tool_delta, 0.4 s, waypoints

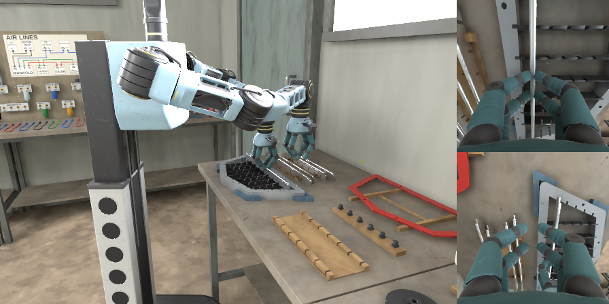R 236 338 1069, 0 100 0, -95 0 -31, 13, tips 19 -15 131, 19 14 131, -19 14 131, -19 -14 131. L 133 416 1188, 0 100 0, -95 0 -30, 1, tips 18 8 130, 19 -9 130, -19 -9 131, -19 9 130. Base. Camera 467, -1 29 96, 100 2 0

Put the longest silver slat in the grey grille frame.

R501500500500500500499t500501500i500499500m500500500r500500500 L500501505500500500499t500480489i500530480m500530481r500472482 B500500500
